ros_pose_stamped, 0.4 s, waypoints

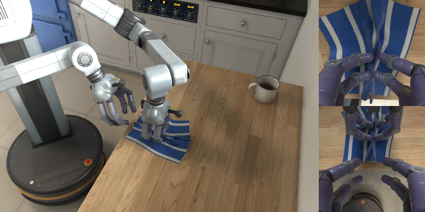R 537 341 970, 33 33 -88, 71 -70 0, 44, tips 22 -32 176, 22 31 176, -22 31 176, -22 -31 176. L 629 429 924, 0 0 -100, 72 -70 0, 8, tips 22 21 170, 22 -6 166, -22 -10 167, -22 11 167. Camera 1226 172 1757, -63 28 -73, 41 91 0
right_pose: {position: {x: 0.5371, y: 0.3414, z: 0.9702}, orientation: {x: -0.895, y: -0.376, z: -0.222, w: 0.093}}
right_gripper: {position: 0.0438}
right_thumb: {thumb_x: 0.0221, thumb_y: -0.0319, thumb_z: 0.1761}
right_index: {index_x: 0.0221, index_y: 0.0311, index_z: 0.1759}
right_middle: {middle_x: -0.0221, middle_y: 0.0310, middle_z: 0.1760}
right_ring: {ring_x: -0.0221, ring_y: -0.0313, ring_z: 0.1763}
left_pose: {position: {x: 0.6288, y: 0.4287, z: 0.9241}, orientation: {x: -0.921, y: -0.389, z: -0.001, w: 0.001}}
left_gripper: {position: 0.0081}
left_thumb: {thumb_x: 0.0223, thumb_y: 0.0213, thumb_z: 0.1703}
left_index: {index_x: 0.0221, index_y: -0.0060, index_z: 0.1658}
left_middle: {middle_x: -0.0221, middle_y: -0.0098, middle_z: 0.1665}
left_ring: {ring_x: -0.0221, ring_y: 0.0113, ring_z: 0.1672}

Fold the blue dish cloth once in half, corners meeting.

right_pose: {position: {x: 0.5370, y: 0.3413, z: 0.9704}, orientation: {x: -0.895, y: -0.377, z: -0.222, w: 0.093}}
right_index: {index_x: 0.0221, index_y: 0.0313, index_z: 0.1760}
right_middle: {middle_x: -0.0221, middle_y: 0.0314, middle_z: 0.1761}
right_ring: {ring_x: -0.0221, ring_y: -0.0317, ring_z: 0.1763}
left_pose: {position: {x: 0.6285, y: 0.4281, z: 0.9251}, orientation: {x: -0.921, y: -0.389, z: -0.001, w: 0.001}}
left_gripper: {position: 0.0104}
left_thumb: {thumb_x: 0.0223, thumb_y: 0.0211, thumb_z: 0.1737}
left_index: {index_x: 0.0221, index_y: -0.0095, index_z: 0.1730}
left_middle: {middle_x: -0.0221, middle_y: -0.0135, middle_z: 0.1728}
left_ring: {ring_x: -0.0221, ring_y: 0.0150, ring_z: 0.1733}
